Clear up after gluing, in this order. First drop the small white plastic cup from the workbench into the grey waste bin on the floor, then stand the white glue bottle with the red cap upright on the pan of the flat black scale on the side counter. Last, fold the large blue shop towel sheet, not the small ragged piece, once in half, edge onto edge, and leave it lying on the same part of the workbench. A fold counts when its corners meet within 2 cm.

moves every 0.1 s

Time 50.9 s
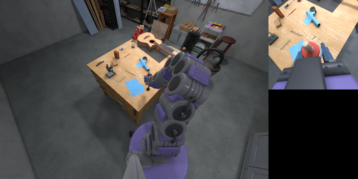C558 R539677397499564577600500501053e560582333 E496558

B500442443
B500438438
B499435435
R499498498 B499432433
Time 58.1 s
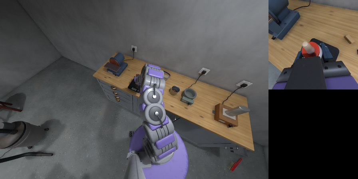C558 R513713426490564576599500513053e530617356 E496558

hold
hold
hold
hold
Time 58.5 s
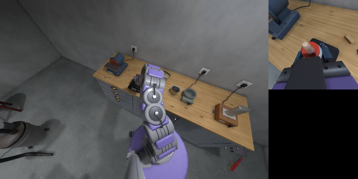C558 R513713426490564576599500513053e530617356 E496558

R502500499
R502501499
hold
R501501499
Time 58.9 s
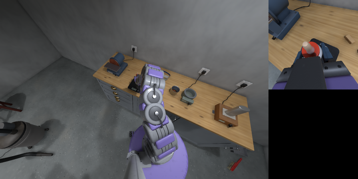C558 R513713426489564576599501514053e530618356 E496558

hold
hold
R501501499500500500540
R501501499500500500540
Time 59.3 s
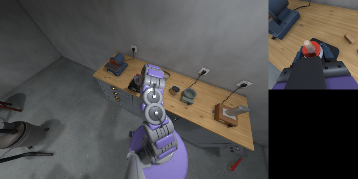C558 R513714426489564576599501514058e530618356 E496558

R501500499500500499536
hold
hold
hold
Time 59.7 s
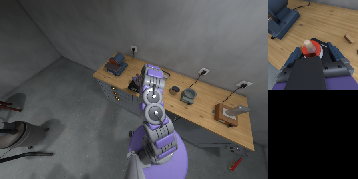C558 R513714426490564576599500514094e529618356 E496558

hold
hold
hold
hold
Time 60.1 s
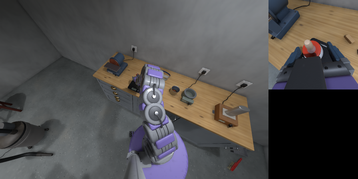C558 R513714426490564576599500514094e529618356 E496558

R502492492
R504485484
R506478476
R508473470
